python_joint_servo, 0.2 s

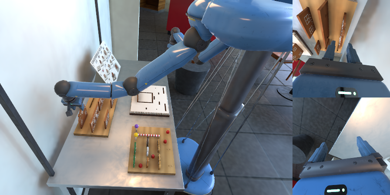R joints 4 28 88 0 -115 -4, 584 -255 184, 0 0 -100, 0 100 0, 94. L joints 60 44 54 23 -102 -98, 446 674 174, 29 -26 -92, 67 74 0, 38. Torso joints 786. Base. Camera -312 860 872, 55 -53 -65, -64 -76 7
right.servo_j([0.078, 0.484, 1.527, 0.000, -2.009, -0.078])
right.gripper.move(0.094)
left.servo_j([1.045, 0.765, 0.940, 0.405, -1.772, -1.707])
left.gripper.move(0.038)
torso.move(0.786)
base.move(0.000, 0.000, 0.000)

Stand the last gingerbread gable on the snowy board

left.servo_j([1.042, 0.764, 0.939, 0.403, -1.766, -1.706])
